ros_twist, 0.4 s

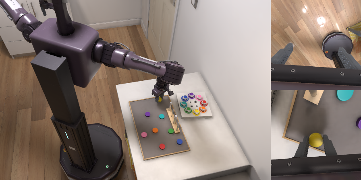R 270 -439 48, 0 0 -100, -90 43 0, 33. L 436 422 342, 0 0 -100, 0 -100 0, 110. Base. Camera -688 -643 1302, 59 23 -77, 38 -92 2

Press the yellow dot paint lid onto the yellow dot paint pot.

right_twist: {linear: {x: 0.075, y: -0.187, z: 0.050}, angular: {x: 0.01, y: 0.00, z: 0.27}}
right_gripper: {position: 0.024}
left_twist: {linear: {x: 0.000, y: 0.001, z: 0.000}, angular: {x: 0.00, y: 0.00, z: 0.00}}
left_gripper: {position: 0.110}
cmd_vel: {linear: {x: 0.000, y: 0.000}, angular: {z: 0.000}}
